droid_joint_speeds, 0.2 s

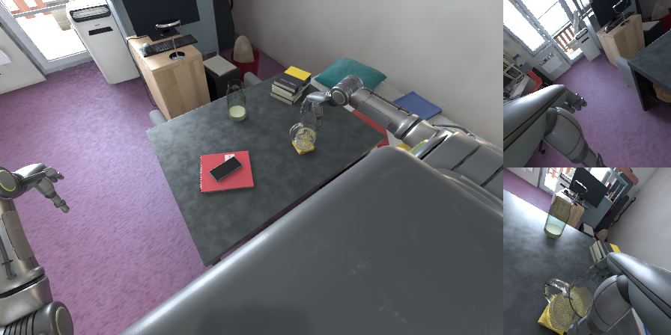R joints -2 59 94 45 -56 24, 539 -660 940, 0 0 -100, 96 -29 0, 101, tips 18 -4 148, 25 114 149, 4 115 149, -15 115 145, -33 116 126. L joints 30 12 94 8 -86 9, 729 265 983, 0 0 -100, -100 0 0, 114, tips 18 13 147, 25 -124 148, 5 -124 149, -15 -125 145, -33 -123 122. Torso joints 875. Camera 114 -44 1592, 46 -33 -83, -58 -81 0

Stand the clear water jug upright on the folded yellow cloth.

[-0.04, 0.29, 0.25, 0.16, -0.11, 0.24, 0.12, 0.000, 0.000, 0.000, 0.000, 0.000, 0.000, 0.000, 0.000, 0.000, 0.000, 0.000, 0.000, 0.000, 0.000, 0.000, 0.00, 0.00, 0.00, 0.00, 0.00, 0.00, 0.00, 0.000, 0.000, 0.000, 0.000, 0.000, 0.000, 0.000, 0.000, 0.000, 0.000, 0.000, 0.000, 0.000, 0.000, 0.000, 0.000]
